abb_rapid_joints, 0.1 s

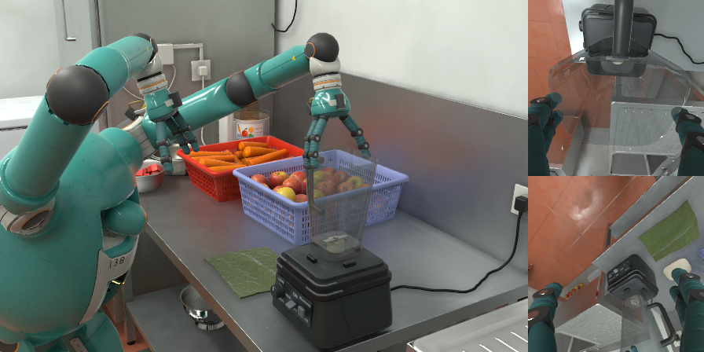R joints 153 53 -71 116 122 -94 5, 306 -16 403, 34 2 -94, -9 100 -1, 126, tips 0 -75 146, 12 74 147, -12 74 147. L joints 131 46 -73 53 -74 94 86, 630 92 400, 24 -23 -94, 69 72 0, 126, tips 0 76 145, 12 -72 146, -12 -72 146. Torso joints 433. Camera 808 -1121 782, -26 91 -33, 96 28 1
T_ROB_R: MoveAbsJ [152.8,53.0,-70.6,116.5,122.4,-94.4,5.3], vmax, fine, tool0;
T_ROB_R: g_MoveTo 126.1;
T_ROB_R: Set_thumb [0.0,-74.9,145.6];
T_ROB_R: Set_index [11.5,73.6,146.7];
T_ROB_R: Set_middle [-11.5,73.6,146.7];
T_ROB_L: MoveAbsJ [131.0,45.6,-73.5,52.6,-73.8,94.4,86.4], vmax, fine, tool0;
T_ROB_L: g_MoveTo 126.1;
T_ROB_L: Set_thumb [0.0,75.8,144.6];
T_ROB_L: Set_index [11.5,-71.8,146.2];
T_ROB_L: Set_middle [-11.5,-71.8,146.2];
Set_torso [433.4];

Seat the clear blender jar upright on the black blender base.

T_ROB_R: MoveAbsJ [152.8,53.0,-70.6,116.5,122.4,-94.3,5.4], vmax, fine, tool0;
T_ROB_L: MoveAbsJ [130.7,45.7,-73.5,53.1,-73.7,94.4,87.1], vmax, fine, tool0;
T_ROB_L: g_MoveTo 115.9;
T_ROB_L: Set_thumb [0.0,38.4,151.8];
T_ROB_L: Set_index [11.5,-42.6,151.8];
T_ROB_L: Set_middle [-11.5,-41.6,151.9];
